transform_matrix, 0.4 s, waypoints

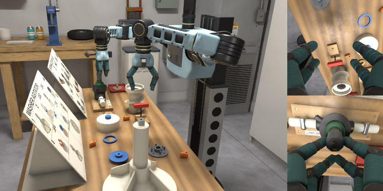R 475 -120 157, 0 0 -100, 9 -100 0, 21, tips 18 -19 130, 19 18 130, -19 5 129, -19 -5 130. L 370 300 229, 0 -1 -100, 97 -25 0, 59, tips 19 38 131, 19 -38 131, -19 -38 131, -19 38 131. Base. Camera 636 1230 568, -26 -89 -37, -96 27 2
right matrix: 0.996 0.095 0.003 0.475 0.095 -0.996 -0.003 -0.120 0.002 0.003 -1.000 0.157; gripper: 0.021; thumb: 0.018 -0.019 0.130; index: 0.019 0.018 0.130; middle: -0.019 0.005 0.129; ring: -0.019 -0.005 0.130
left matrix: 0.253 0.967 -0.002 0.370 0.967 -0.253 -0.005 0.300 -0.006 0.000 -1.000 0.229; gripper: 0.059; thumb: 0.019 0.038 0.131; index: 0.019 -0.038 0.131; middle: -0.019 -0.038 0.131; ring: -0.019 0.038 0.131
base: 0.000 0.000 0.000

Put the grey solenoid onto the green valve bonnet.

right matrix: 0.968 -0.252 0.002 0.475 -0.252 -0.968 -0.005 -0.113 0.003 0.004 -1.000 0.156; gripper: 0.006; thumb: 0.018 0.006 0.120; index: 0.018 -0.021 0.105; middle: -0.019 -0.028 0.104; ring: -0.019 0.028 0.105
left matrix: 0.252 0.968 0.000 0.370 0.968 -0.252 -0.008 0.300 -0.008 0.002 -1.000 0.229; gripper: 0.060; thumb: 0.019 0.037 0.131; index: 0.019 -0.037 0.131; middle: -0.019 -0.037 0.131; ring: -0.019 0.037 0.131
